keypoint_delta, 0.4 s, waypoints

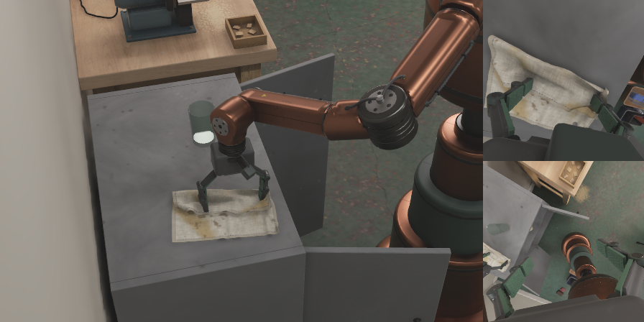R 166 851 1801, 0 100 0, 53 0 85, 138. L -51 1272 1270, -1 100 -1, 97 1 22, 131. Camera 2177, -2 67 75, 100 3 0

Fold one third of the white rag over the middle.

R500500500 L489502511478502539520500457
